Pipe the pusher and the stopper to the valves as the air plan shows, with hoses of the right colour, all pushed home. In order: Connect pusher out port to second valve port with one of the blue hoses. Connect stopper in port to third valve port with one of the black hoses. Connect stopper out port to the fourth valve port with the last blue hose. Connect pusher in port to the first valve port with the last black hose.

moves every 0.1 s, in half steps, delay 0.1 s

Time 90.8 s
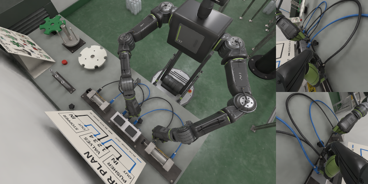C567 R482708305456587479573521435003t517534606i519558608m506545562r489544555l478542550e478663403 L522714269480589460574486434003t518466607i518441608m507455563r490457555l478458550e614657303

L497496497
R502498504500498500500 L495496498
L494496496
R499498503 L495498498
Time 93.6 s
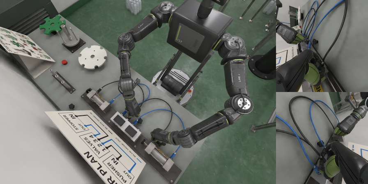C567 R482708304457588479574521436003t517534606i519558608m506545562r489544555l478542550e478663403 L518713264464580453564484425001t521464605i518441609m507455563r489457556l478458551e614661303

L496500502
L490498493
L495498498
L500498504
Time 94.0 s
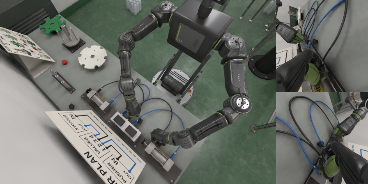C567 R482708305456587478574521436003t519533607i519558608m506545562r489544556l478542551e478663403 L518714264464581453563484424001t522464605i518441609m507455563r489457555l478458551e612661304

L502498505
Lt499484491i504519487
Lt499488494i503515491m500500499r500499499l500500499
Lt498491496i502512493
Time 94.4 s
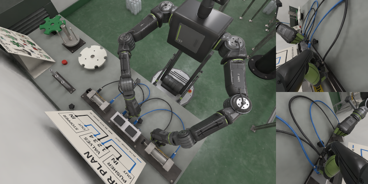C567 R482708304457588479574521436003t519533607i519558608m506545562r489544556l478542551e478663403 L518714264464581453564484424001t522464605i518441609m507455563r489457555l478458551e612661303

Lt499492496i502510494
L499500503t500497498i501504498m500500501r500501500l500500501
Lt500501500i500499500m500500501r500501501
L499498503t500503500i500497500
Lt500504500i500495499
Lt497508500i499491499m500501505r500500503l501500501
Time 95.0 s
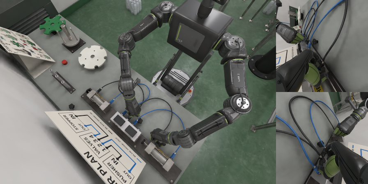C567 R482708305457587478574521436003t519533607i519558608m506545562r489544556l478542551e478663403 L518714264464581453564484424004t522466605i518439609m507455563r490457556l477458551e612661303

Lt496509501i499493499m500502507r500501504l501502503
Lt496504501i499497499m500502507r500502507l501503506
Rt500511495 L501496502m500500506r500501504l500501503
Li500501500m500500505r500499503l501501505
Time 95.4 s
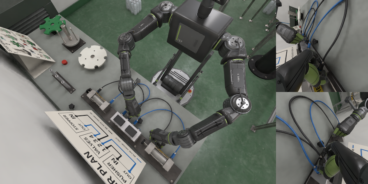C567 R482708305457588478574521436003t519533607i519558608m506545562r489544556l478542551e478663403 L517714264464581453563484424016t518475606i517432608m507457570r490459561l478460555e612661303

L499494503r500500502
L504482509r500500502l501501503
R503498501 L511468515
R516496493 L521458517501492502500r500501501l500500501
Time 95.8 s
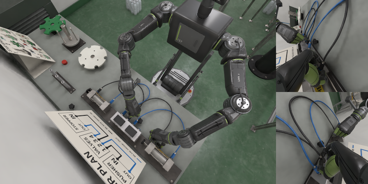C567 R482708304457588479574521436003t518533607i519558608m506545562r489544556l478542551e478663403 L518712264464581453563484424014t517474606i517432608m507457574r490458564l479461558e613661303

R533496481 L529452520503484503500r500501501
R551496466500502500500 L536452517503476503500
R565498453 L536456508504470505500r500501501
R566502453t501512494i502489494 L539466494505470506500
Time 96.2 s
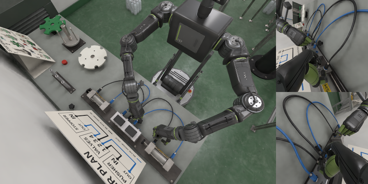C567 R489708300457588479574521436003t518533607i519558608m506545562r489544556l478542551e482663398 L524703268468581450572487432014t517474606i517432608m507457574r490459565l478461559e623656303

R558506459e557488455 L544474480507470506500e539480504
R535516471e543488468 L545476473506468504500
R515522485 L545478473504468505500
R503516497t501514493i502487492 L545480473504468505500
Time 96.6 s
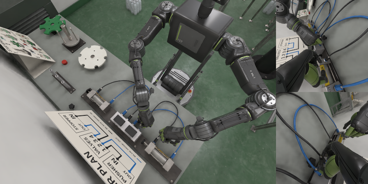C567 R501711289456588479573521435003t518534607i519558608m506545562r489544556l478542551e495661387 L535697262478582447588493453014t517474606i517432608m507457574r490460566l478461559e635651304

Rt500511495i501490494r500500499 L545478473504470505500
L552484474504472505500
L556490477504472505500
L550494484503478503500
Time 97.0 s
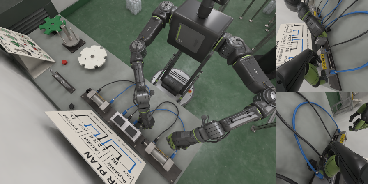C567 R501713289457588479573521435003t518534607i518558608m506545562r490544556l478542551e495662387 L545693257486583446596498472014t517474606i517432608m507457574r490460566l478461559e642650306

L535496491501486502500
L518496496500492500500
R499498503
L500498504500500500500
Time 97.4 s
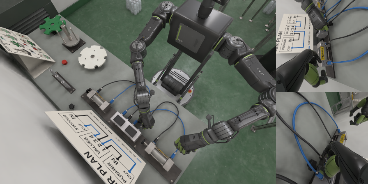C567 R501713289457588479574521436003t518534607i518558608m506545562r490544556l478542551e495662387 L553693254491584446599500484014t517474606i517432608m507457574r490460566l478461559e647650307

hold
hold
R502496504 L501496502
R502496504
